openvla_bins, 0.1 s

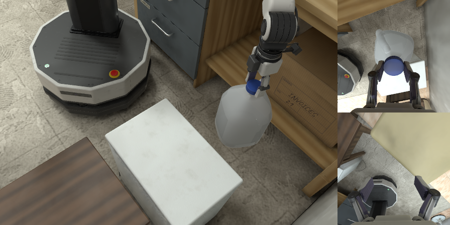R -684 -65 687, -3 55 83, -99 -12 4, 96. L 258 -80 909, -2 56 83, 32 79 -52, 48. Camera 1290, 3 -55 -83

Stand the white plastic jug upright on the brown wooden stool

128 128 128 128 128 128 255 122 120 111 128 128 128 102
